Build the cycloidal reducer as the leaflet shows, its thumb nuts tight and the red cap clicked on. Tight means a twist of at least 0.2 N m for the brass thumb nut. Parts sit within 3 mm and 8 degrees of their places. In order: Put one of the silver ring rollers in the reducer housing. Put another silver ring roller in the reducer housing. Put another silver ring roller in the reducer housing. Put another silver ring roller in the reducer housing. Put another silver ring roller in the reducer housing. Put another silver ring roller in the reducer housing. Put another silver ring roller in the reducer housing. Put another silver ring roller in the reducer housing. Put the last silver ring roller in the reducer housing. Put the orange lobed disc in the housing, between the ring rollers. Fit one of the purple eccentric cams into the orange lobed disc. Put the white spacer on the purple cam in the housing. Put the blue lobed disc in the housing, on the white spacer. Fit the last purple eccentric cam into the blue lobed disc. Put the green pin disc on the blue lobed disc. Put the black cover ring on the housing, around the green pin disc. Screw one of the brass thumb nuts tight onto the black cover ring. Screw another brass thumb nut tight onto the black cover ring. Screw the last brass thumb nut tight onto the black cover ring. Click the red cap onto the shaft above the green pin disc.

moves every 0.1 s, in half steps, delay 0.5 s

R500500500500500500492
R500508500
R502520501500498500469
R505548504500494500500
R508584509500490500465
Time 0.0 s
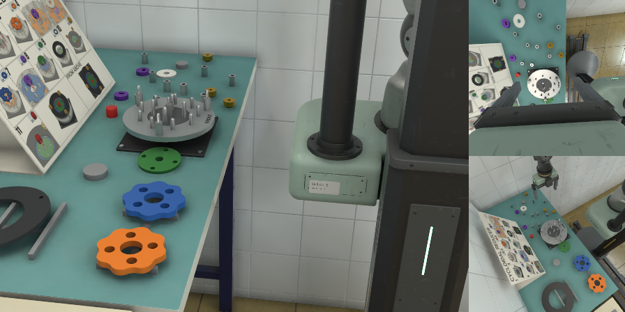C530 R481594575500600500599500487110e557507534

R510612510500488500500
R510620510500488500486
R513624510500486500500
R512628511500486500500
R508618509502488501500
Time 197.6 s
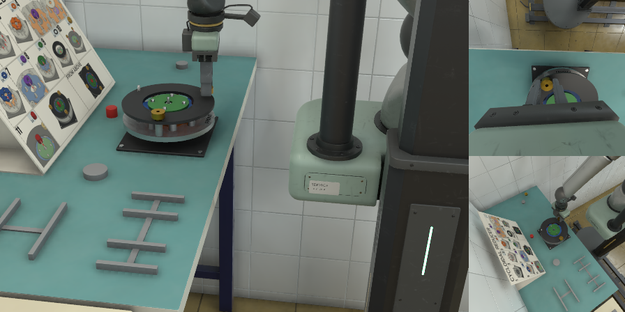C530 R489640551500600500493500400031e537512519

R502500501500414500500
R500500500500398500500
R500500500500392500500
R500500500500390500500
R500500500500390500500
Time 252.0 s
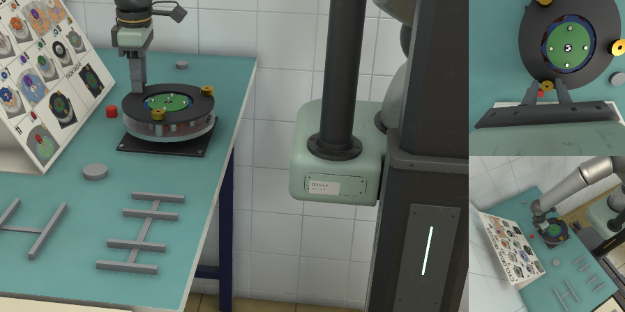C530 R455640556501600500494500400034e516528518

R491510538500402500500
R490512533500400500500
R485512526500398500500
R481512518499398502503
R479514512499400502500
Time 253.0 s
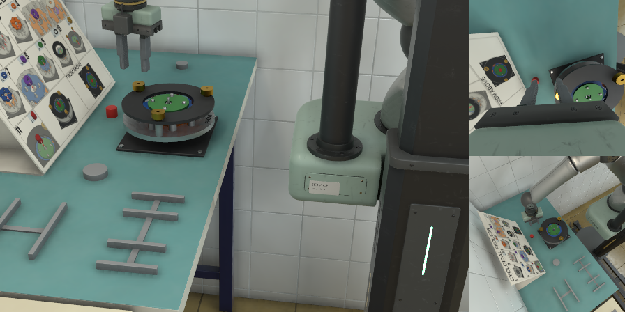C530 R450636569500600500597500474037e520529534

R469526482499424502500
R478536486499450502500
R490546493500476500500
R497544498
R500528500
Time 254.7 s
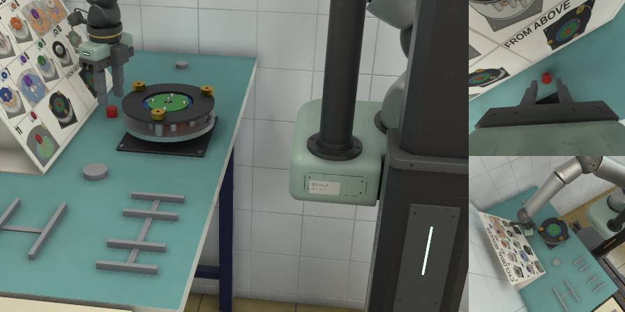C530 R438651564500600500553500585037e512544545

R498510499500500500463
hold
hold
hold
hold
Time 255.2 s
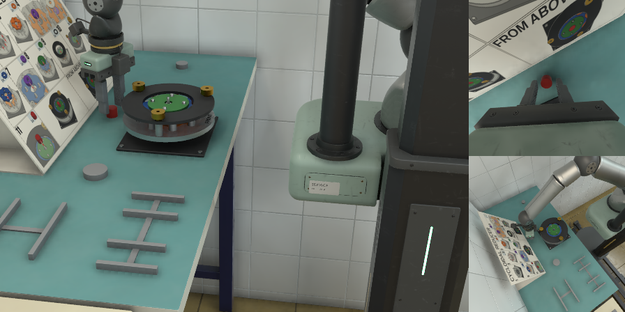C530 R438657564500600500553500585037e511547546

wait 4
R500492500
R500480500
R500454500
R501432498
R504424485
R511426466
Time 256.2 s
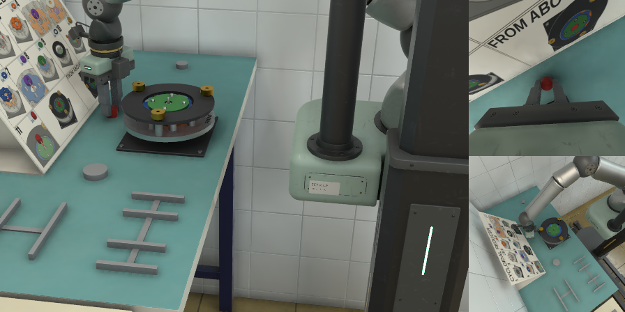C530 R438658564500600500553500585022e510548546

R532436431
R555446406500502500500
R584452415
R603458443
R608472476
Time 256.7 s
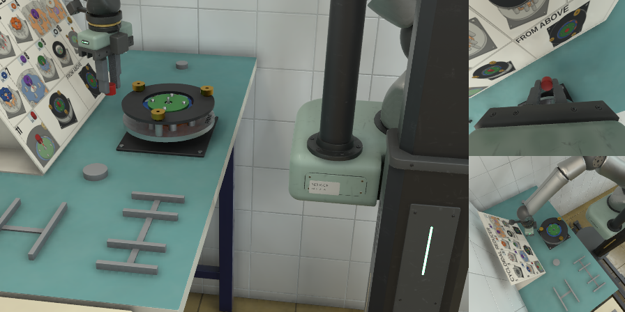C530 R439643561499600500553500585022e515540544

R597492501
R560522507
R525542504498502499500
R504538501
R502522501
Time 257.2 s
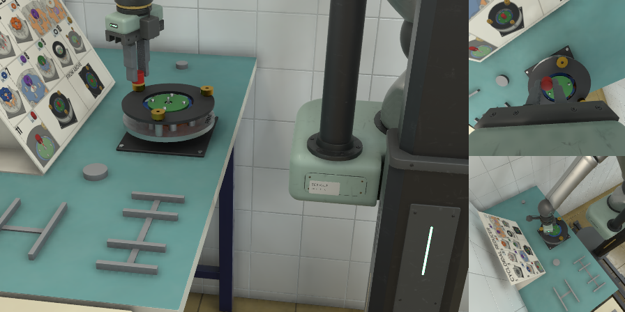C530 R459629543499600501554500584022e531520532

hold
R499504502
hold
hold
hold
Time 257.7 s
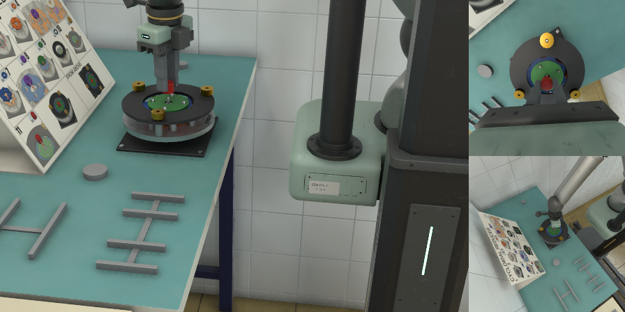C530 R470635543500600500554501584022e537516532

hold
R500502500501498498500
R500506500
R500510500
R502510501
R500510500
R500510500
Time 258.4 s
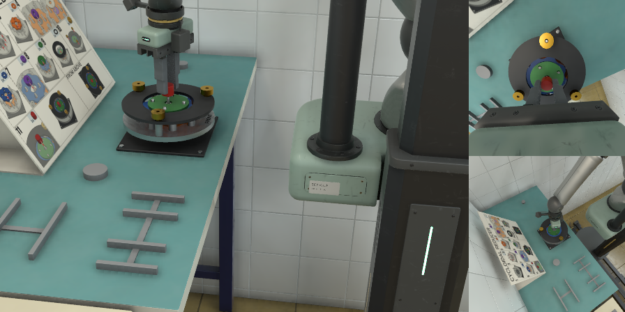C530 R470636544499600500554501584022e536516533

R500510500
R500508500
R500508500
R500508500
R500510500
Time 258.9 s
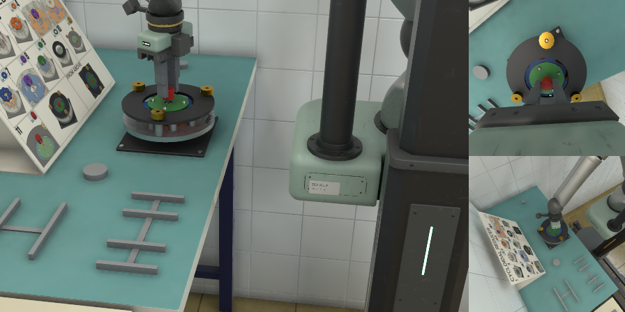C530 R470639544500600500553500585022e535517533

R500512500
R500512500
hold
R500508500
R500504500
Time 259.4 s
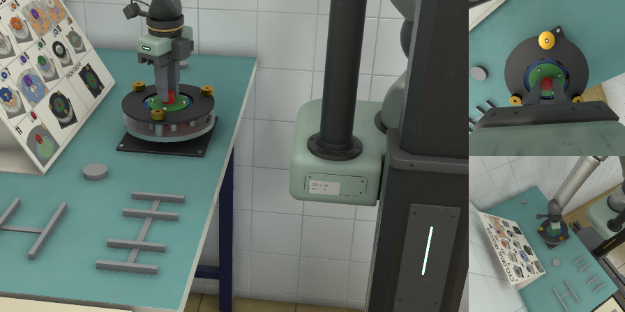C530 R470640544500600500553500584022e534518533

R500500500
R500496500
hold
hold
R500498500
R500502500500500500510
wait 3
R500498500
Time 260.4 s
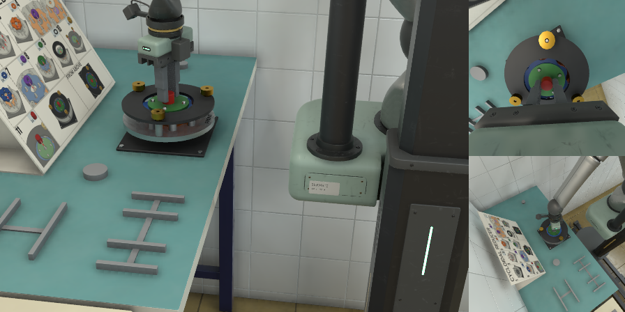C530 R470641543500600500553500585022e534518533

R500490500
R500476500500500500503
R500452503
R506430509500500500519
R517414530
R529408552500500500515
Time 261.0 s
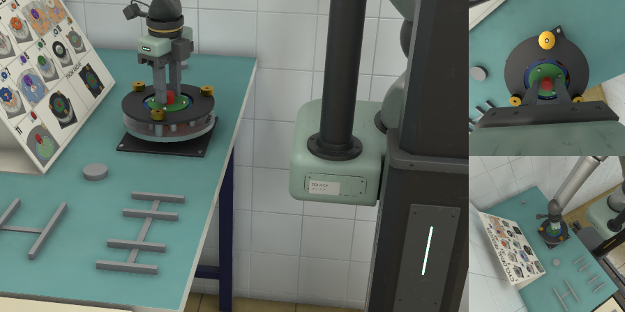C530 R470640544500600500553500585032e534518533

R537414570
R539426574
R531448556
R517470530
R506488512
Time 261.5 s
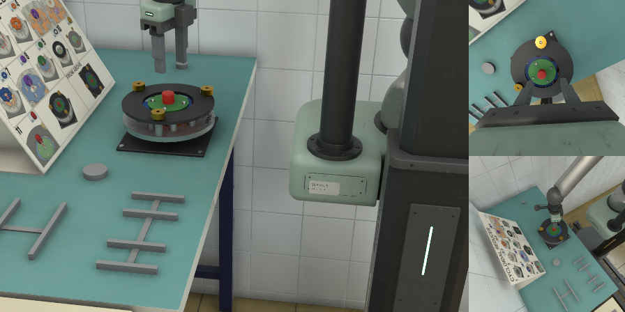C530 R473623548500600500553500585068e542512531

R502498504
hold
hold
hold
hold
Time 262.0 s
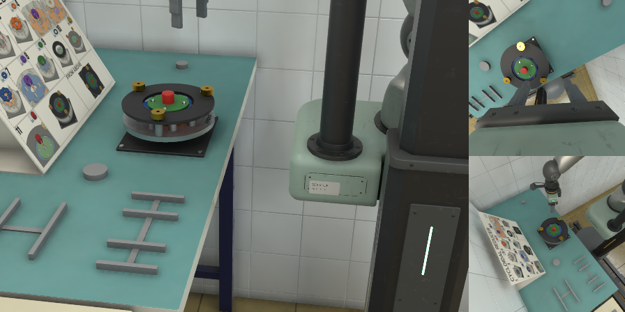C530 R480608562500600500553500585070e554507531

hold
hold
hold
hold
hold
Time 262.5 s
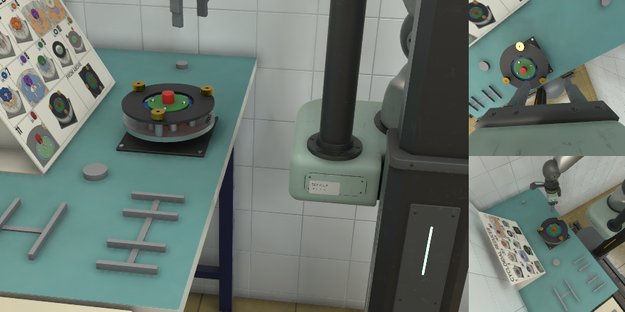C530 R480608562500600500553500584070e554507531

hold
hold
hold
hold
hold
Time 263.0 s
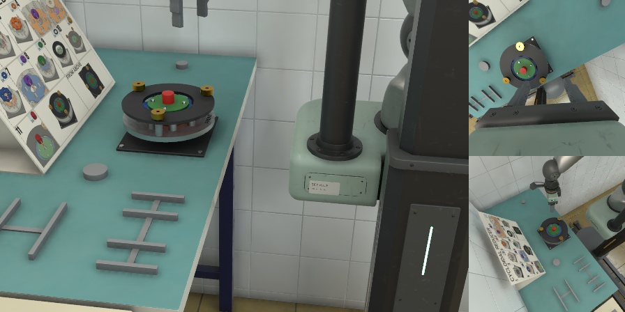C530 R480608562500600500553500585070e554507531

done
